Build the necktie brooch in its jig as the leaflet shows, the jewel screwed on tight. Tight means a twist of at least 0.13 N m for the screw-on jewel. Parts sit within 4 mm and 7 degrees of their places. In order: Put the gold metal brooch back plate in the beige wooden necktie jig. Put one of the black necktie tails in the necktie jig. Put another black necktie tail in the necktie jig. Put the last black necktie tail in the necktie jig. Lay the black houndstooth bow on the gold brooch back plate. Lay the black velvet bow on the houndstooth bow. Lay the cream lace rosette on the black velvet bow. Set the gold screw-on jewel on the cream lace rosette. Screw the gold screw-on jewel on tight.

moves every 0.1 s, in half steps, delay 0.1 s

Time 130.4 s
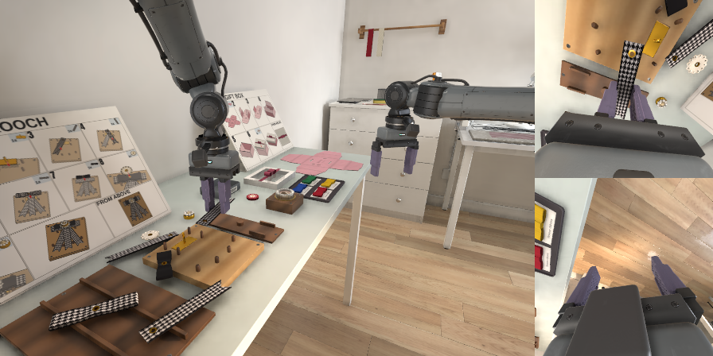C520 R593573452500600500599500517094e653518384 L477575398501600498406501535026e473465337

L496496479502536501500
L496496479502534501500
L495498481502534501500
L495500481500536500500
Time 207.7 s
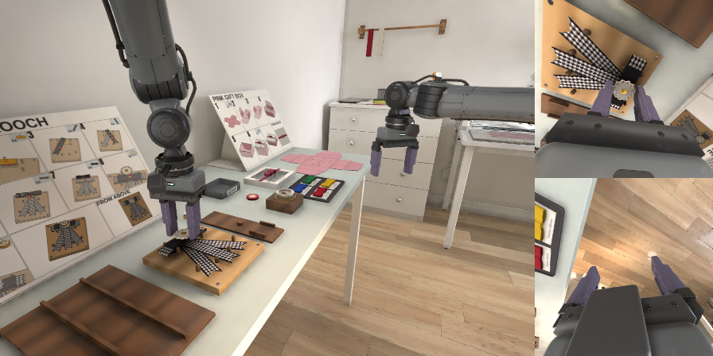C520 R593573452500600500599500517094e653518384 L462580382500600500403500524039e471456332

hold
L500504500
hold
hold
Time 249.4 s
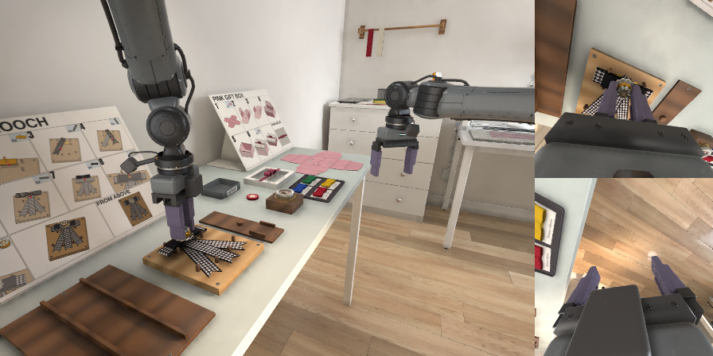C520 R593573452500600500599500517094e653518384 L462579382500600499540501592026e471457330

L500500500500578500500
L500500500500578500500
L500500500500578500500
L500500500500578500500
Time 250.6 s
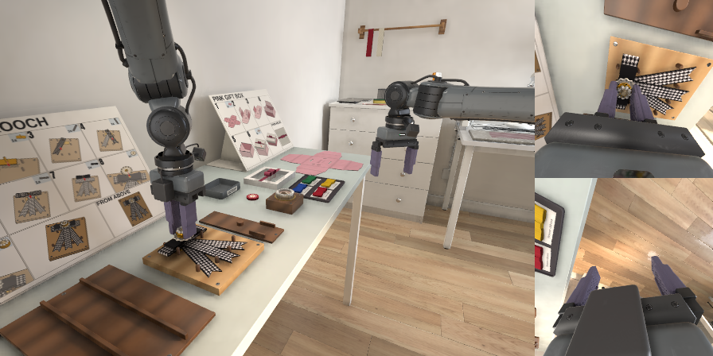C520 R593573452500600500599500517094e653518384 L462579382499600500576501435026e471456331

L500500500500532500500
hold
hold
L500500500500500500515
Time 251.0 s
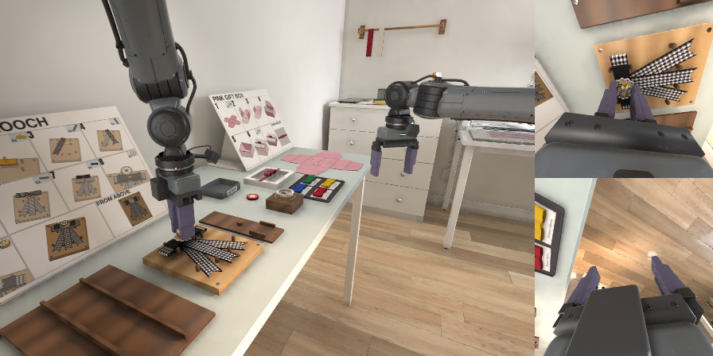C520 R593573452500600500599500517094e653518384 L462579382499600500566501425026e471456331

hold
hold
hold
hold
hold
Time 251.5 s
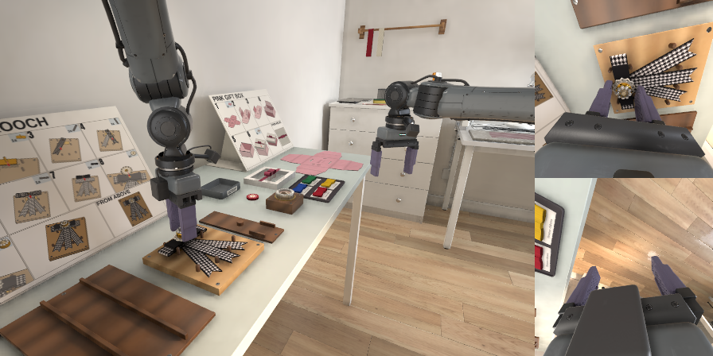C520 R593573452500600500599500517094e653518384 L462579382499600500566501425041e471456331

hold
L502500501500500500495
hold
L500500500500500500495
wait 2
L500500500500500500495
hold
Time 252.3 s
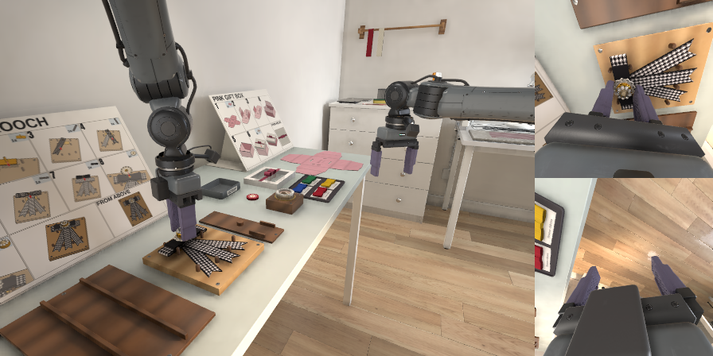C520 R593573452500600500599500517094e653518384 L462579382499600500566501425036e471456331

hold
hold
L500500500500500500495
hold
L500500500500500500495
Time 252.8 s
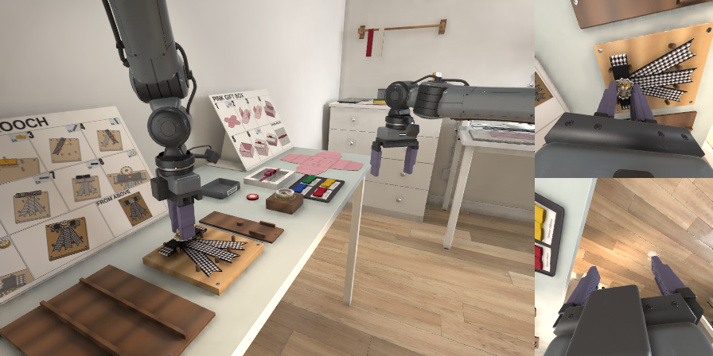C520 R593573452500600500599500517094e653518384 L462579382499600500566501425026e471456331

hold
L500500500500500500495
L500500500500500500504
hold
hold
hold
L500500500500500500515
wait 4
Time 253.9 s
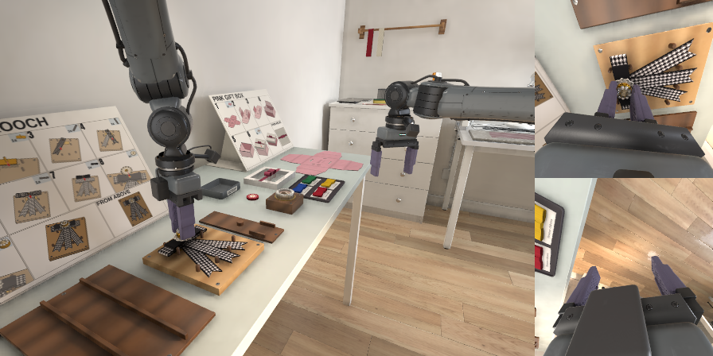C520 R593573452500600500599500517094e653518384 L462579382499600500566501425041e471456331

hold
hold
hold
L500500500500478500500
L500500500500430500500
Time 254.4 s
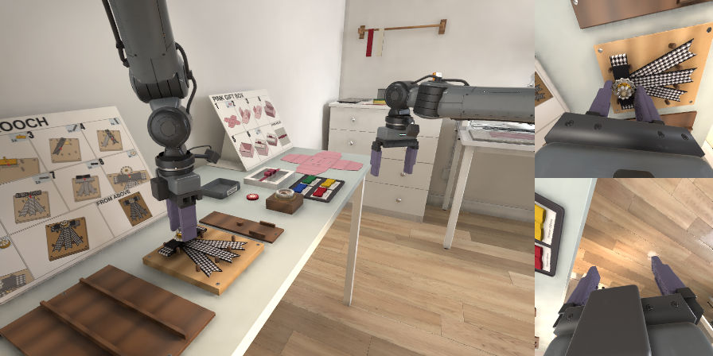C520 R593573452500600500599500517094e653518384 L462579382499600500571501429041e471456331

L500500500500396500500
L501500498500384500500
L501500498500382500500
L500500500502382501500
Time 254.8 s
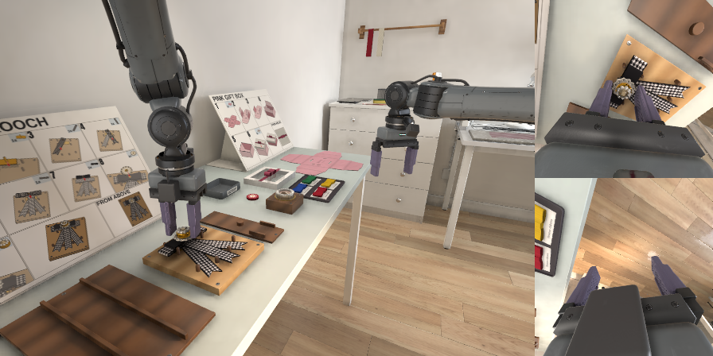C520 R593573452500600500599500517094e653518384 L462579382499600499600501505041e471457331

L500500500502382501500
L500500500501382498500
L500500500501382498500
L500500500500382500500
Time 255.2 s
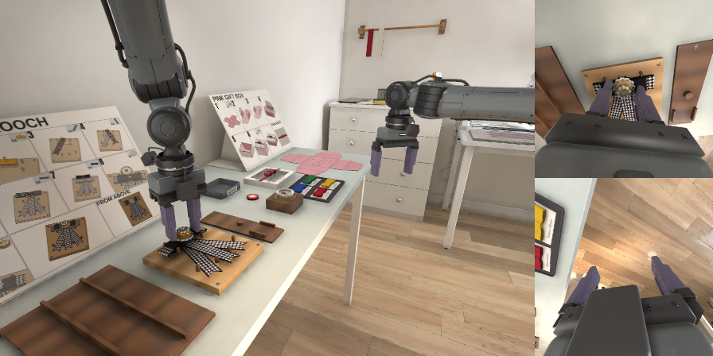C520 R593573452500600500599500517094e653518384 L462579382500600500559500581041e471457330

L500500500500380500500
L500500500500382500500
L500500500500382500500
L500500500500382500500
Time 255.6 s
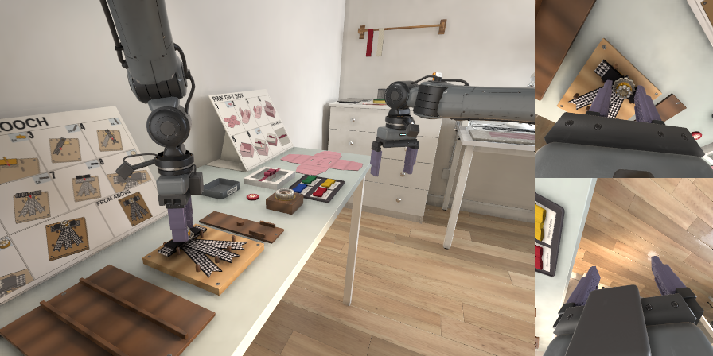C520 R593573452500600500599500517094e653518384 L462579382500600500473500596041e471457330

L500500500500404500500
L500500500500452500500
hold
hold
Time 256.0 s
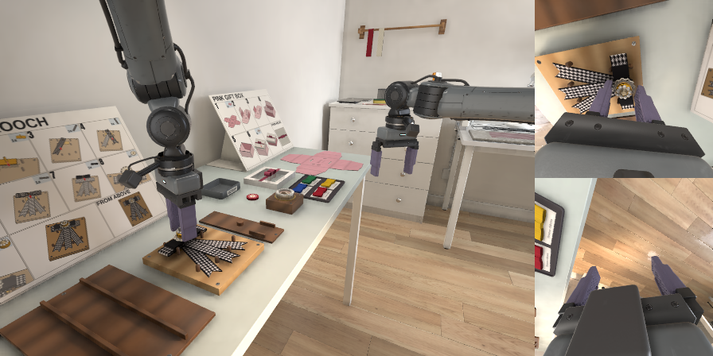C520 R593573452500600500599500517094e653518384 L462579382500600500434500575041e471458329

L500500500500500500500
hold
hold
L500500500500500500495
hold
L500500500500500500495
hold
hold
L500500500500500500495
hold
L500500500500500500495
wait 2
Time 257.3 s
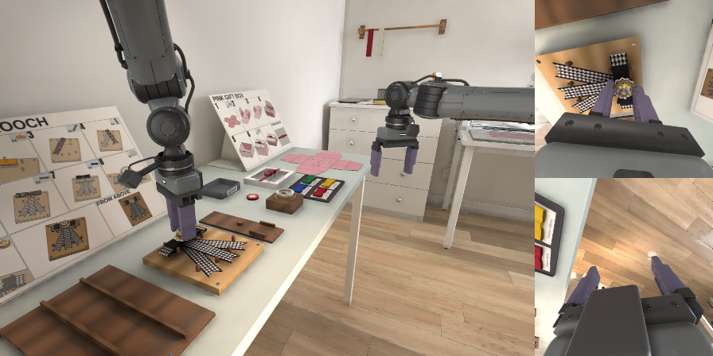C520 R593573452500600500599500517094e653518384 L462579382500600500434500575036e471458329

hold
L500500500500500500495
hold
hold
hold
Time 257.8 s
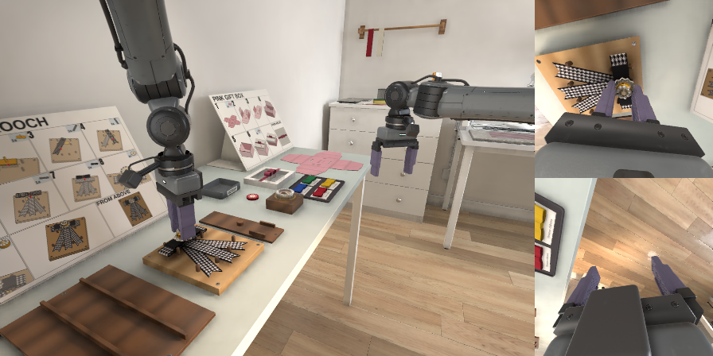C520 R593573452500600500599500517094e653518384 L462579382500600500434500575027e471458329

hold
L500500500500500500495
hold
L500500500500500500495
L500500500500500500504
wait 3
L500500500500506500500
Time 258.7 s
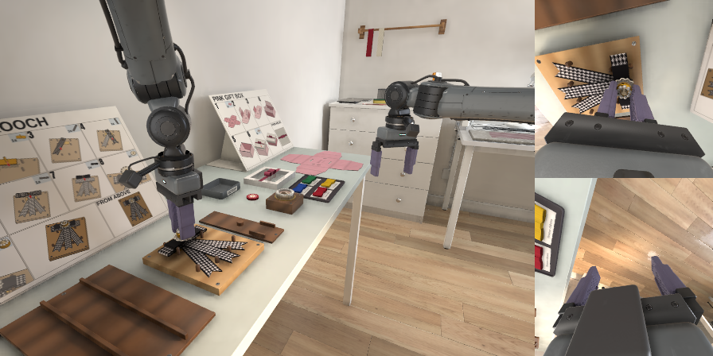C520 R593573452500600500599500517094e653518384 L462579382500600500434500575026e471458329

L500500500500518500500
L500500500500528500500
L501500498500530500500
L501500498500530500500
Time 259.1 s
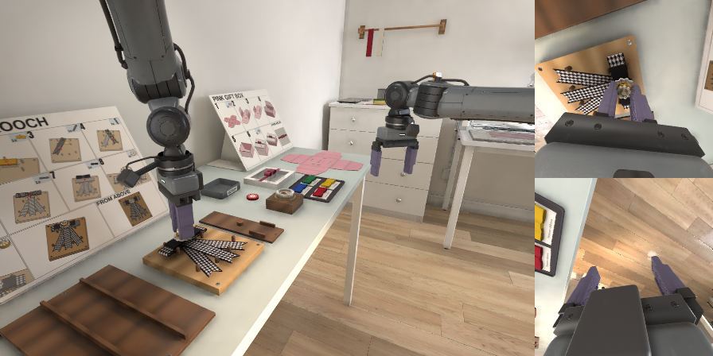C520 R593573452500600500599500517094e653518384 L462579382500600500446500584026e471458329

L500500500500530500500
L500500500500530500500
L502500501500530500500
L502500501500532500500
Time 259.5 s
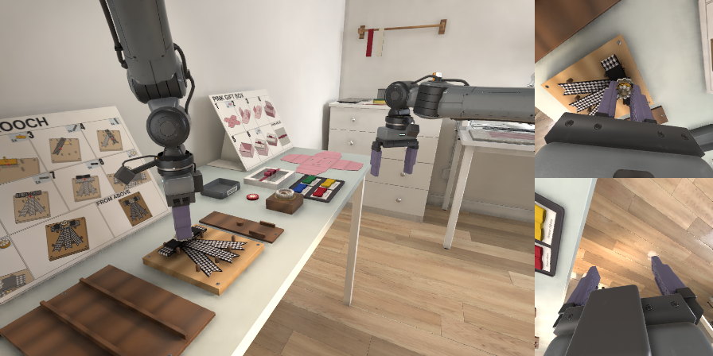C520 R593573452500600500599500517094e653518384 L462579382500600500470500595026e471457329

L500500500500530500500
L500500500500530500500
L500500500500530500500
L500500500500530500500
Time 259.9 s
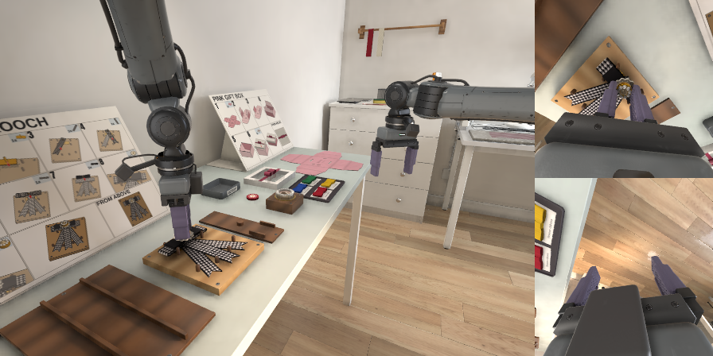C520 R593573452500600500599500517094e653518384 L462579382500600500490500599026e471457330

L500500500500530500500
L500500500500530500500
L500500500500530500500
L500500500500530500500
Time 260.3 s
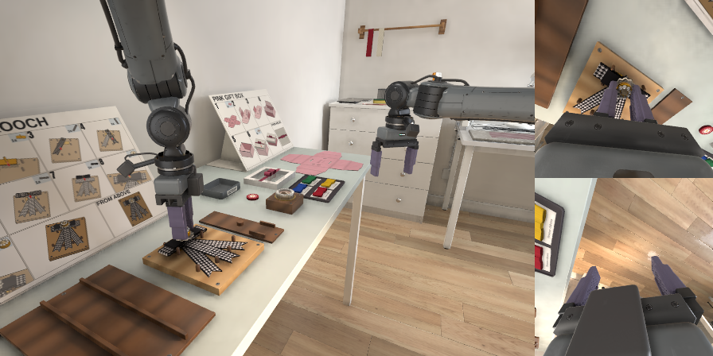C520 R593573452500600500599500517094e653518384 L462579382500600500516500599026e471457330

L500500500500530500500
L500500500500524500500
L500500500500512500500
hold
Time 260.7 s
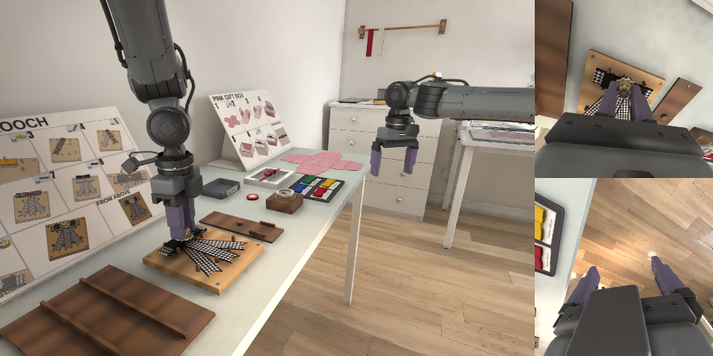C520 R593573452500600500599500517094e653518384 L462579382500600500532500595026e471457330

hold
L500500500499514502500
L500500500499544502500
L500500500500566500500
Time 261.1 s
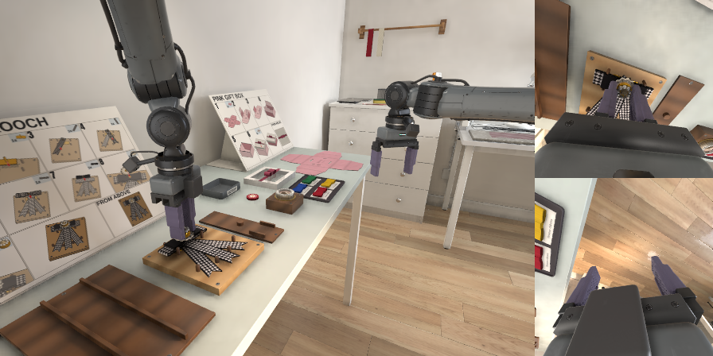C520 R593573452500600500599500517094e653518384 L462579382499600500541500591026e471457330

L500500500498572499500
L500500500498572499500
L500500500500572500500
L500500500500574500500
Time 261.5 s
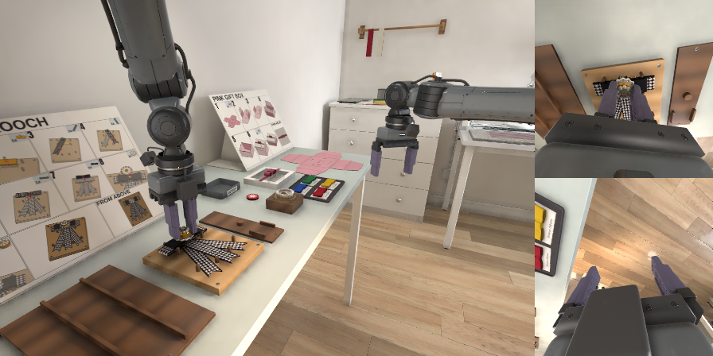C520 R593573452500600500599500517094e653518384 L462579382500600500586501551026e471457330

L500500500500574500500
L500500500500572500500
L500500500500572500500
L500500500500574500500
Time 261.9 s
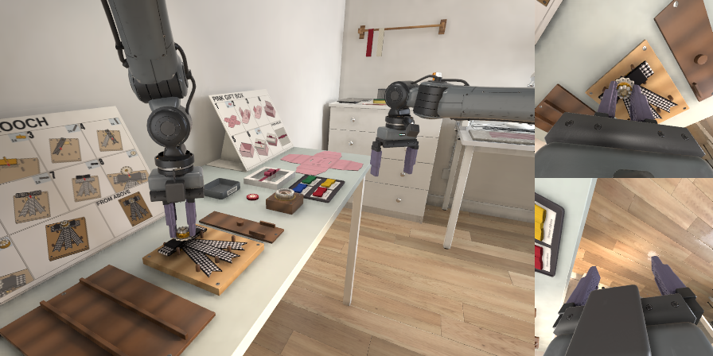C520 R593573452500600500599500517094e653518384 L462579382499600500600501505026e471456331

L500500500500574500500
L500500500500574500500
L500500500500572500500
L500500500499572502500
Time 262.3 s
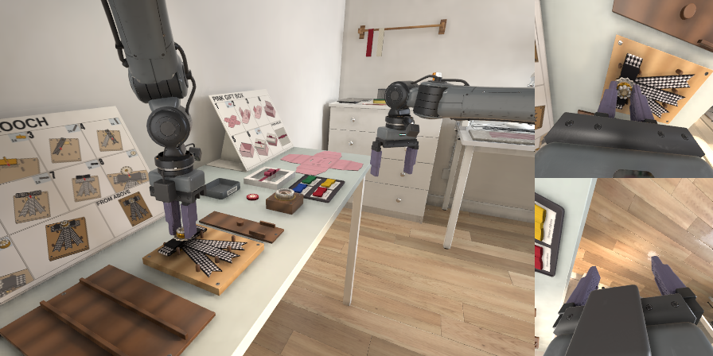C520 R593573452500600500599500517094e653518384 L462579382499600500587501451026e471456331

L500500500499560502500
L500502500500530500500
hold
hold
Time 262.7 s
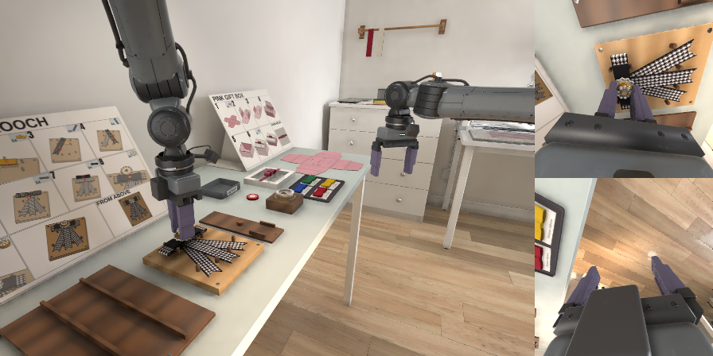C520 R593573452500600500599500517094e653518384 L462579382499600500566501425026e471456331

L500500500500500500515
hold
hold
hold
hold
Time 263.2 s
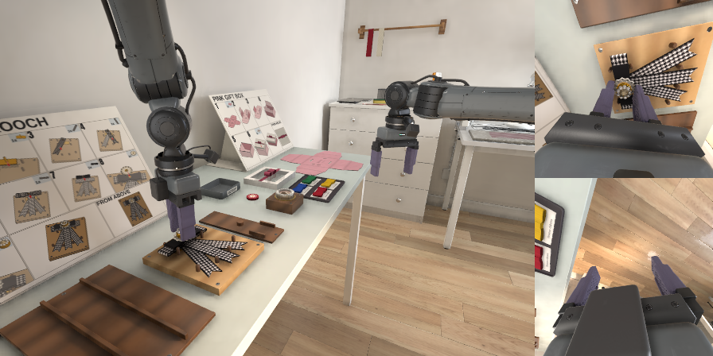C520 R593573452500600500599500517094e653518384 L462579382499600500566501425041e471456331

L500500500
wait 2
L500500500500478500500
L500500500500430500500
L500500500500396500500
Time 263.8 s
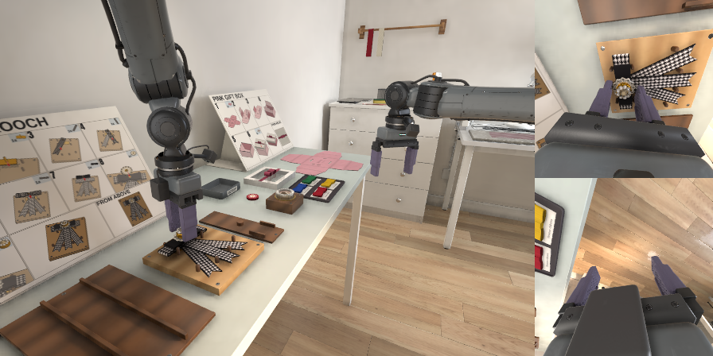C520 R593573452500600500599500517094e653518384 L462579382499600500582501443041e471456331

L500500500500384500500
L500500500502382501500
L500500500502382501500
L500500500501382498500
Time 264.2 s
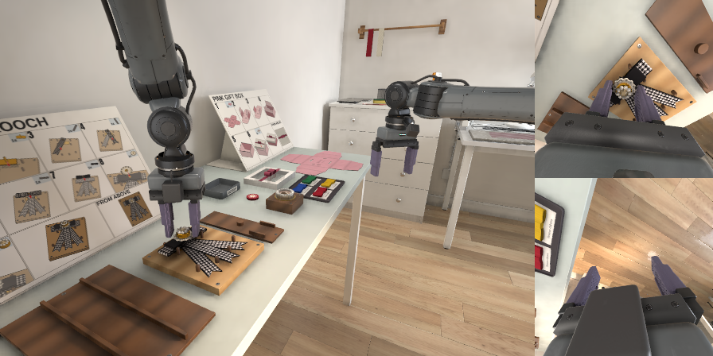C520 R593573452500600500599500517094e653518384 L462579382499600500596501527041e471457330

L500500500501382498500
L500500500500382500500
L500500500500382500500
L499500502502382501500
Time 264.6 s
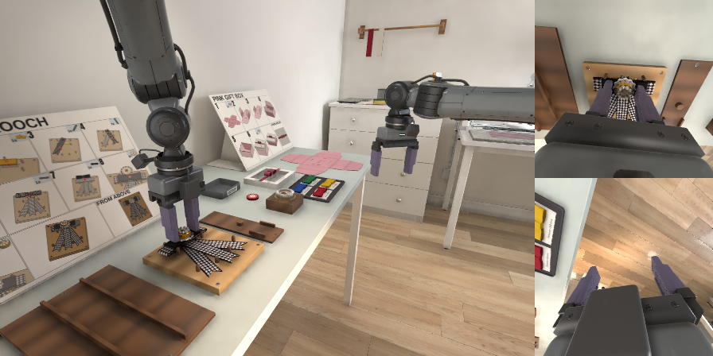C520 R593573452500600500599500517094e653518384 L462579382500600500528500596041e471457330

L500500500500382500500
L500500500500382500500
L500500500500382500500
L502500501500404500500
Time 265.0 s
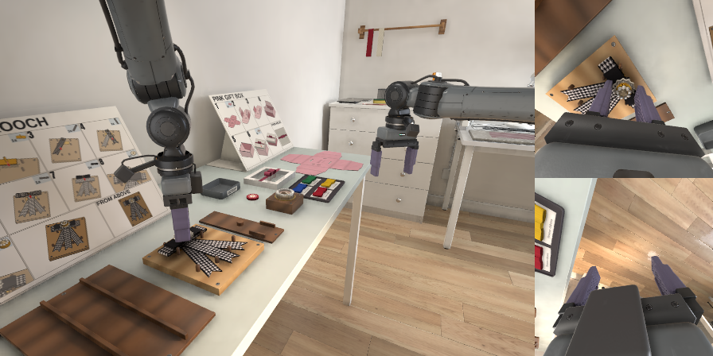C520 R593573452500600500599500517094e653518384 L462579382500600500452500588041e471458329

L501500498500452500500
L500500500500486500500
hold
L500500500
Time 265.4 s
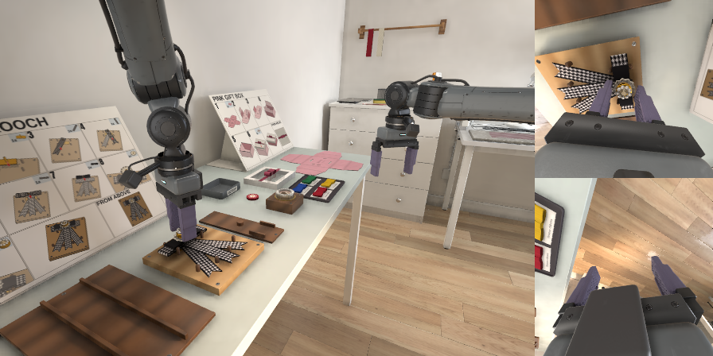C520 R593573452500600500599500517094e653518384 L462579382500600500434500575041e471458329

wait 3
L500500500500500500495
hold
L500500500500500500495
hold
hold
L500500500500500500495
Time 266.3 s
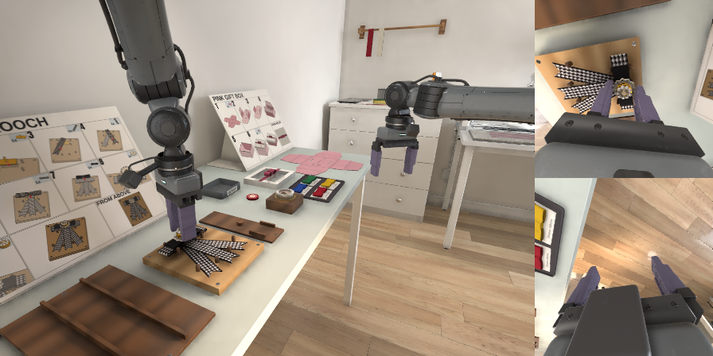C520 R593573452500600500599500517094e653518384 L462579382500600500434500575036e471458329

hold
L500500500500500500495
L500500500500500500495
hold
L500500500500500500495
hold
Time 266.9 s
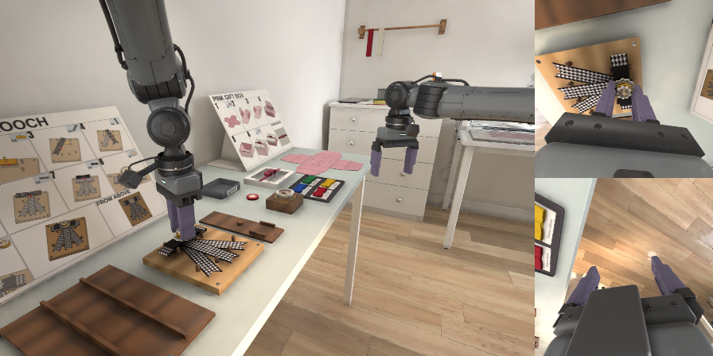C520 R593573452500600500599500517094e653518384 L462579382500600500434500575031e471458329

hold
L500500500500500500495
hold
L500500500500500500495
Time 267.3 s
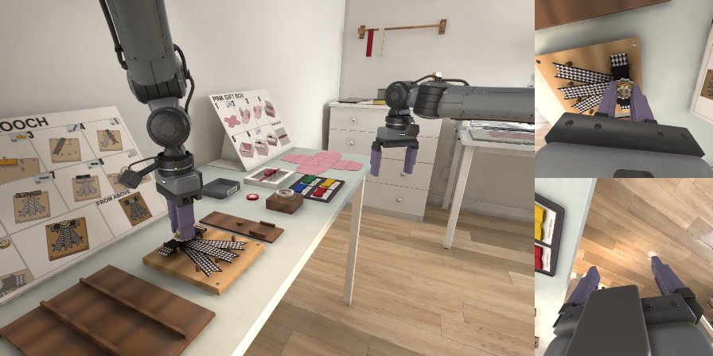C520 R593573452500600500599500517094e653518384 L462579382500600500434500575026e471458329

L500500500500500500504
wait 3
L500500500500516500500
L500500500500546500500
L500500500500570500500
L500500500500578500500
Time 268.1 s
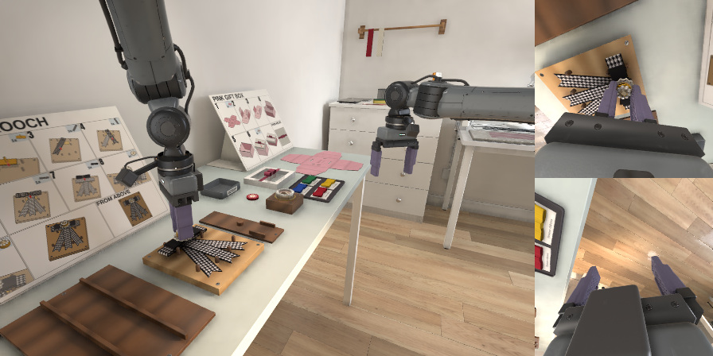C520 R593573452500600500599500517094e653518384 L462579382500600500467500594026e471458329

L500500500500578500500
L500500500500578500500
L500500500500580500500
L500500500500578500500
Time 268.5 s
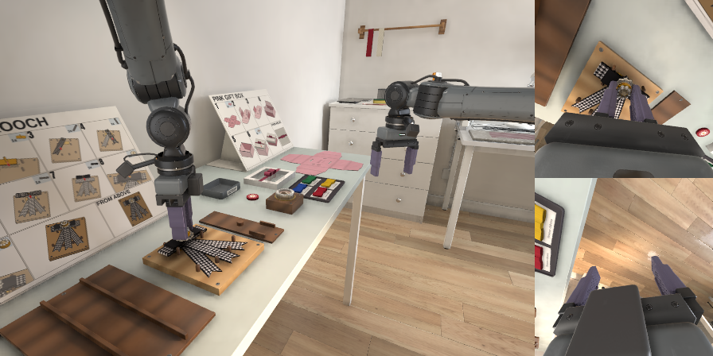C520 R593573452500600500599500517094e653518384 L462579382500600500526500597026e471458330

L500500500500578500500
L500500500499580502500
L500500500499578502500
L500500500500578500500
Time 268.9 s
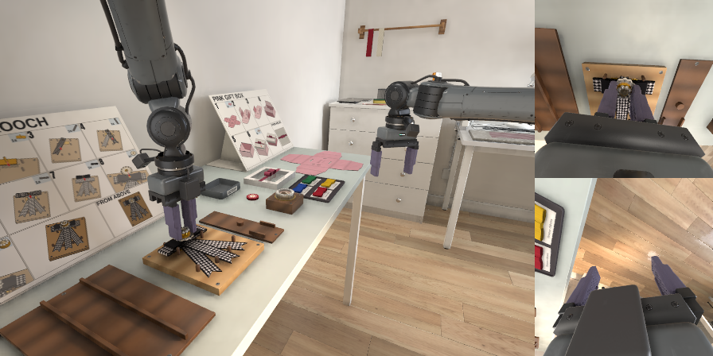C520 R593573452500600500599500517094e653518384 L462579382499600500570501571026e471457330

L500500500500570500500
L500500500500548500500
L500500500500532500500
L500500500500528500500
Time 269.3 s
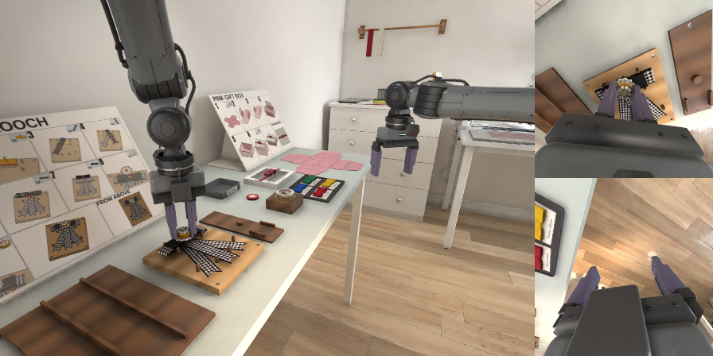C520 R593573452500600500599500517094e653518384 L462579382499600500592500539026e471457330

L500500500498528499500
L500500500498526499500
L500500500500526500500
L500500500500528500500
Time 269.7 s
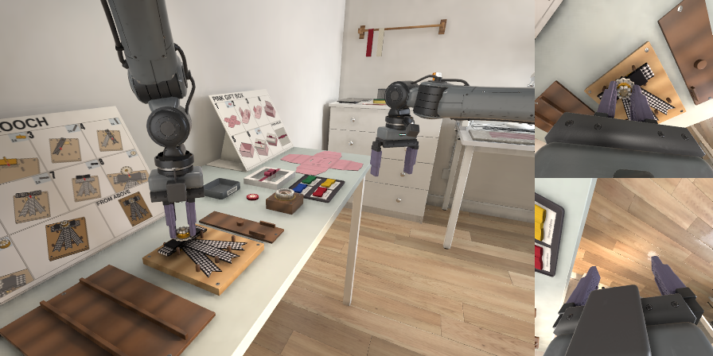C520 R593573452500600500599500517094e653518384 L462579382500600500598500519026e471457330

L500500500500526500504
L500500500500490500500
hold
hold
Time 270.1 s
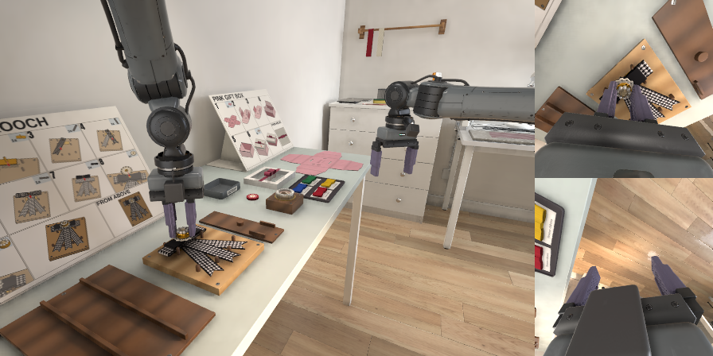C520 R593573452500600500599500517094e653518384 L462579382500600500598500518026e471457330

hold
hold
L500500500500500500515
L500500500500500500514
hold
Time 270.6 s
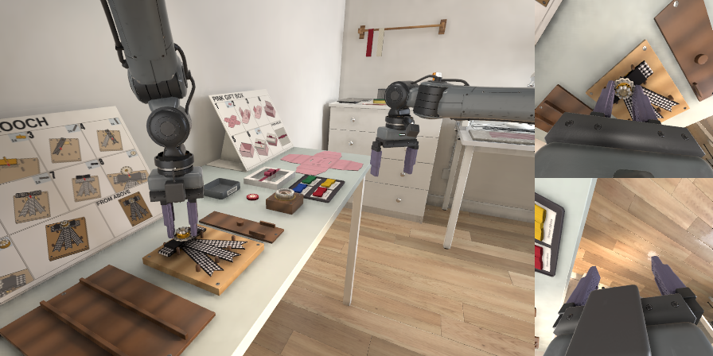C520 R593573452500600500599500517094e653518384 L462579382500600500598500518040e471457330

hold
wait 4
L500500500500482500500
L500500500500446500500
L500500500500420500500
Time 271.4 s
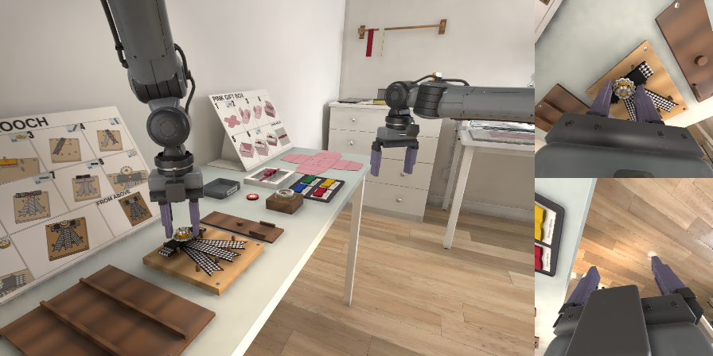C520 R593573452500600500599500517094e653518384 L462579382500600500593500536040e471457330

L500500500500410500500
L501500498500426500500
L502500501500462500500
hold
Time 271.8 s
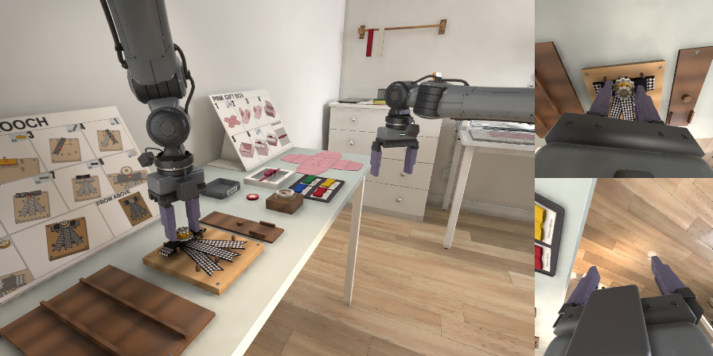C520 R593573452500600500599500517094e653518384 L462579382500600500564500577040e471457330

hold
L501500498500500500500
hold
hold
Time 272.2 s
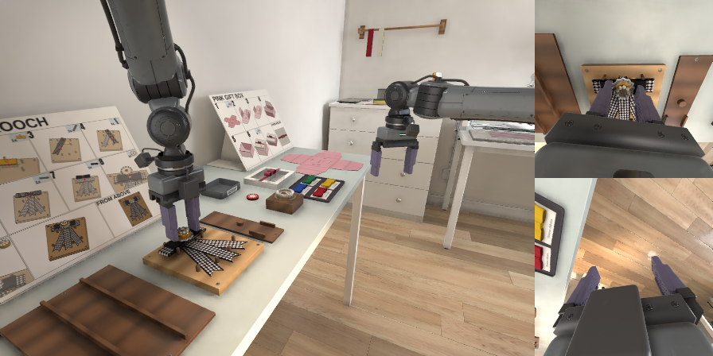C520 R593573452500600500599500517094e653518384 L462579382500600500564500577040e471457330

hold
L498500499500500500460
hold
L500500500
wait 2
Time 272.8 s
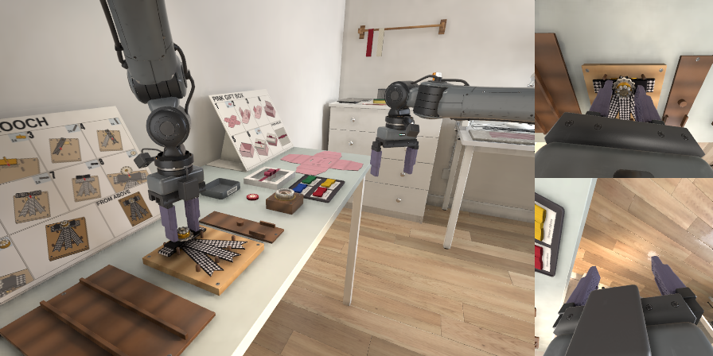C520 R593573452500600500599500517094e653518384 L462579382500600500564500577029e471457330

hold
hold
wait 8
L500500500500504500500
L500500500500512500500
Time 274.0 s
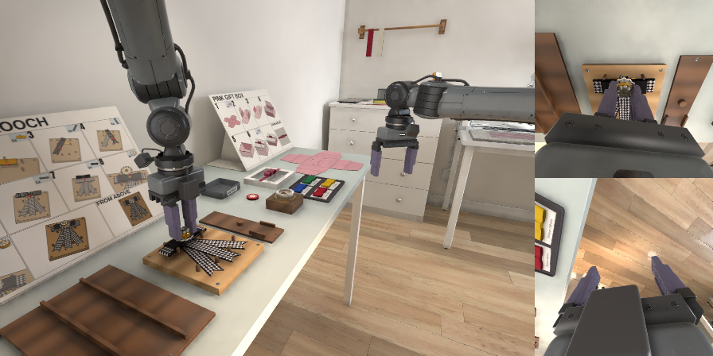C520 R593573452500600500599500517094e653518384 L462579382500600500565500576026e471457330

L500500500500520500500
L500500500500522500500
L500500500500522500500
L500500500500494500500
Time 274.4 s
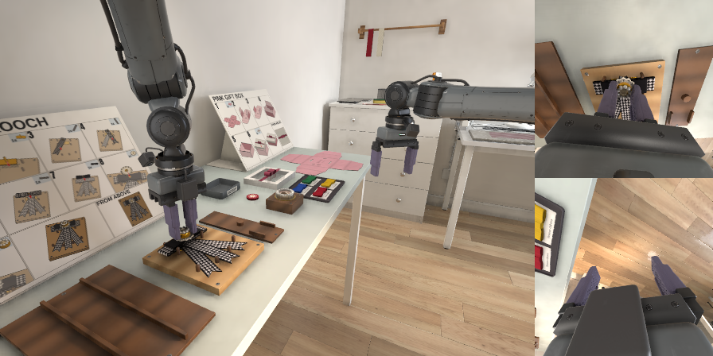C520 R593573452500600500599500517094e653518384 L462579382500600500574500568026e471457330

hold
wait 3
L502500501500500500515
hold
hold
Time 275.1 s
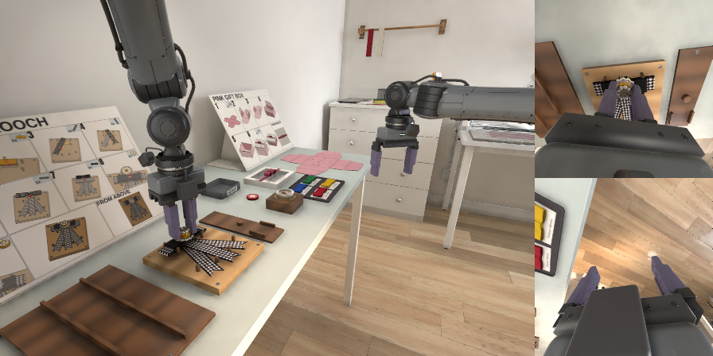C520 R593573452500600500599500517094e653518384 L462579382500600499571501570026e471457330

L500500500
hold
hold
hold
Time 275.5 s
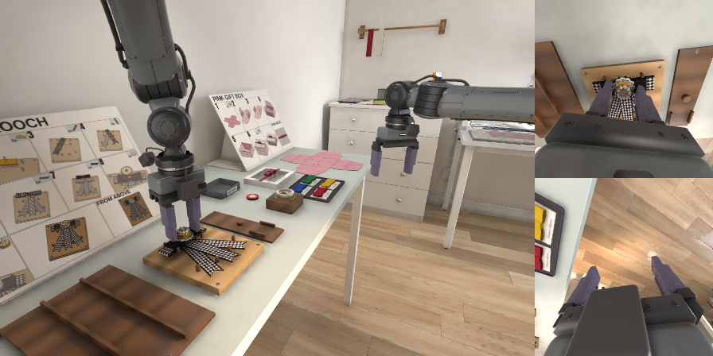C520 R593573452500600500599500517094e653518384 L462579382500600500571500571041e471457330

hold
L500492500
L500482500
L499468502
L500458500500500500503
